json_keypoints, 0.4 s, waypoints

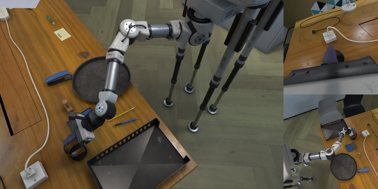R 1027 51 156, 84 -17 -51, -20 -98 -1, 0. Camera 954 469 934, -34 -44 -83, -79 62 -1
{"arm": {"points": [926.0, 71.2, 218.1, 1028.9, 60.8, 156.5, 1024.9, 41.2, 156.4]}}

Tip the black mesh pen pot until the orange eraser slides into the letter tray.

{"arm": {"points": [926.2, 71.9, 218.0, 1034.0, 85.4, 156.3, 1020.1, 17.8, 156.0]}}
